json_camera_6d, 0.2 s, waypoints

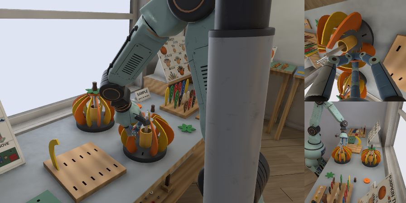R -67 108 831, 19 62 76, -90 42 -12, 1, tips 0 -8 145, 6 2 145, -10 6 147. Base. Camera 564, 8 -91 -40
{"arm": {"position": [-0.067, 0.108, 0.831], "rotation": [0.395, 0.658, -0.641, -0.899, 0.422, -0.121], "gripper": 0.001, "thumb": [0.000, -0.008, 0.145], "index": [0.006, 0.002, 0.145], "middle": [-0.010, 0.006, 0.147]}, "base": [0.000, 0.000, 0.000]}

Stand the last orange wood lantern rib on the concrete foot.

{"arm": {"position": [-0.067, 0.108, 0.832], "rotation": [0.395, 0.658, -0.641, -0.899, 0.421, -0.122], "gripper": 0.002, "thumb": [0.000, -0.010, 0.145], "index": [0.008, 0.002, 0.146], "middle": [-0.012, 0.007, 0.147]}, "base": [0.000, 0.000, 0.000]}
